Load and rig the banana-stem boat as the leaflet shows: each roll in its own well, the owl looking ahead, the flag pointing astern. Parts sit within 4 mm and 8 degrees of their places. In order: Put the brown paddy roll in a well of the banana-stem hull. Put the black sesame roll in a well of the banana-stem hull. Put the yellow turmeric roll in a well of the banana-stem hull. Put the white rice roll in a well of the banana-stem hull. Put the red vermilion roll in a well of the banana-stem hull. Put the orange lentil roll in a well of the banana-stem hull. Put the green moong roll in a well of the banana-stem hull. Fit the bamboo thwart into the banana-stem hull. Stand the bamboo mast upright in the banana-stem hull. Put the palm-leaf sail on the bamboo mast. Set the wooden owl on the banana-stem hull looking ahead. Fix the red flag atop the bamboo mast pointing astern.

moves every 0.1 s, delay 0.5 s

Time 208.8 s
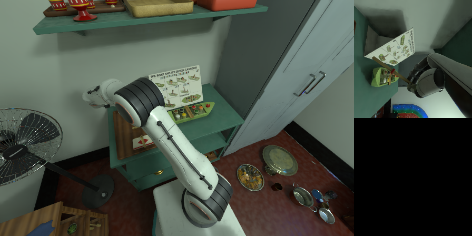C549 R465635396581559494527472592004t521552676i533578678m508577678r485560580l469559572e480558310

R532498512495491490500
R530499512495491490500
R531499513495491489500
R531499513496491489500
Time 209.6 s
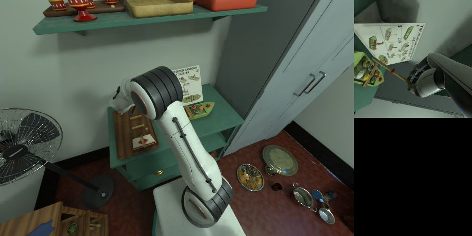C549 R491632408595530510495484599004t521552677i533578678m509576678r486561579l469559572e492550309

R527505510496493491500
R526508509497494493500
R522513509498496496500
R520516509499497498500
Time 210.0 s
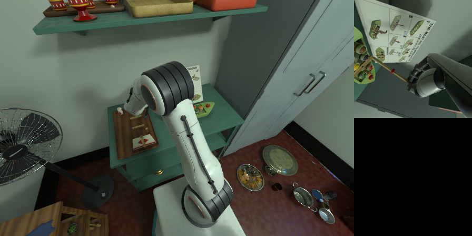C549 R506631414596514522478495597004t521552677i533578678m509576678r486561579l469559572e499547309

R516517508499498498500
R512515506
R509512505500499499500
R508510504500498499500
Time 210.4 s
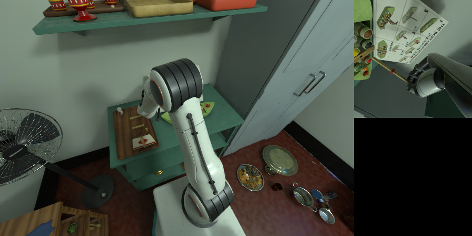C549 R515633419595505530470502595004t521552677i533578678m509576678r486561579l469559572e503546311

R505505501
hold
hold
hold
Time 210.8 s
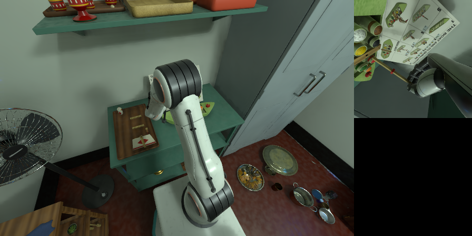C549 R522641423595503532468504595004t521552677i533578678m509576678r486561579l469559572e503550317

R501500500
R501501499
R501502499499500501500
R501502499499499501500
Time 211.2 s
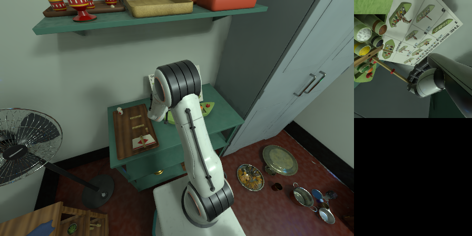C549 R523643423594502533467504594004t521552677i533578678m509576678r486561579l469559572e503550318

R501502499
R501502498500499500500
R500502498
R501501498
R501501499
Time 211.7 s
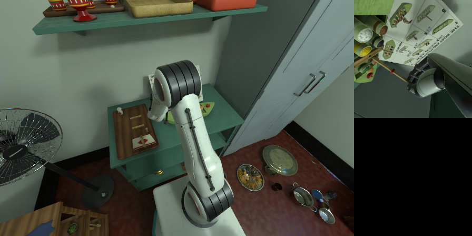C549 R523643423594503533467505594004t521552677i533578678m509576678r486561579l469559572e504550318

R501501499499499500500
hold
R501499498500500501500
R501499499
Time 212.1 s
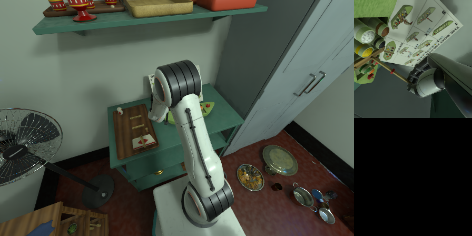C549 R523645423594503534465505594004t521552677i533578678m509576678r486561579l469559572e504550319

hold
hold
hold
R500499500t501508498i500496498m500495498
